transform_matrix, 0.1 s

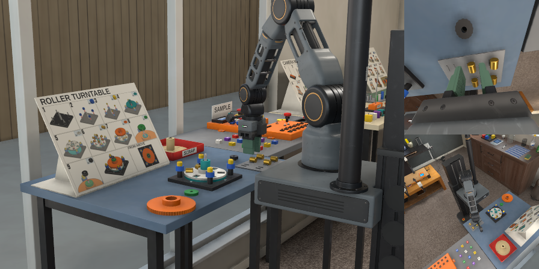R 394 -182 49, -1 0 -100, -2 -100 0, 30. Base. Camera -470 1409 496, 54 -81 -22, -83 -56 0
matrix: 1.000 -0.025 -0.006 0.394 -0.025 -1.000 0.000 -0.182 -0.006 0.000 -1.000 0.049; gripper: 0.030
base: 0.000 0.000 0.000

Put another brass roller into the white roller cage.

matrix: 1.000 -0.025 -0.006 0.393 -0.025 -1.000 0.000 -0.181 -0.006 0.000 -1.000 0.035
